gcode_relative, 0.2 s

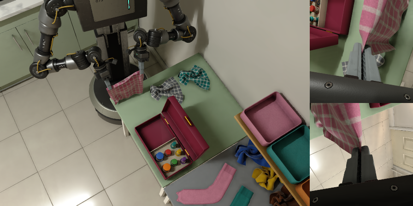R 374 -124 225, 59 13 -79, 78 17 61, 3. L 332 78 226, 63 -17 -76, -77 -17 -61, 3. Base. Camera 1164 -179 1753, -37 16 -91, 32 95 3

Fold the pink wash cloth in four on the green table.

T1 G91 G1 X-2.0 Y-0.7 Z11.4 A0.3 B-1.0 C0.0 S1.8
T2 G91 G1 X-2.6 Y0.2 Z12.0 A-0.1 B-0.8 C-0.5 S5.8
